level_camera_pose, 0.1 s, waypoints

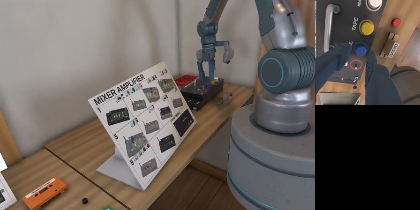R 249 365 1043, 8 99 -6, 80 -10 -59, 34. Base. Camera 1282, -3 43 90, 100 7 0
R562591511508599494580490441034 B500500500

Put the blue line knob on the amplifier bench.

R563597510509599494580489440034
